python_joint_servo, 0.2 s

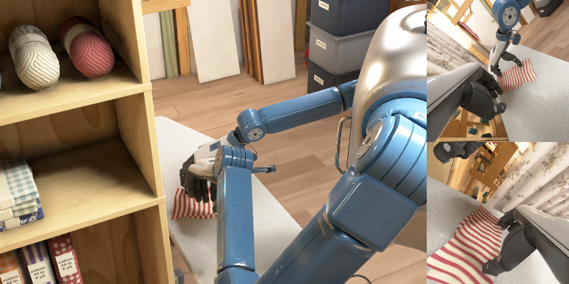R joints 11 52 -36 103 34 -39 14, 664 -342 913, 12 -3 -99, 91 41 10, 120, tips 21 -4 176, 30 137 178, 5 137 178, -18 138 172, -39 136 151. L joints 28 15 -62 113 13 -72 18, 565 -147 1030, 17 1 -99, -64 76 -10, 24, tips 21 -44 176, 30 -89 178, 5 -89 178, -17 -90 173, -39 -92 155. Torso joints 641. Camera 84 986 2028, 32 -78 -54, -93 -36 -5
right.servo_j([0.186, 0.900, -0.629, 1.790, 0.591, -0.684, 0.244])
right.gripper.move(0.120)
right.move_thumb(0.021, -0.004, 0.176)
right.move_index(0.030, 0.137, 0.178)
right.move_middle(0.005, 0.137, 0.178)
right.move_ring(-0.018, 0.138, 0.172)
right.move_little(-0.039, 0.136, 0.151)
left.servo_j([0.483, 0.265, -1.074, 1.972, 0.221, -1.255, 0.307])
left.gripper.move(0.024)
left.move_thumb(0.021, -0.044, 0.176)
left.move_index(0.030, -0.089, 0.178)
left.move_middle(0.005, -0.089, 0.178)
left.move_ring(-0.017, -0.090, 0.173)
left.move_little(-0.039, -0.092, 0.155)
torso.move(0.641)

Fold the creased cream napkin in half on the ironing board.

right.servo_j([0.186, 0.895, -0.631, 1.782, 0.589, -0.679, 0.241])
right.move_little(-0.039, 0.139, 0.151)
left.move_thumb(0.022, -0.045, 0.177)
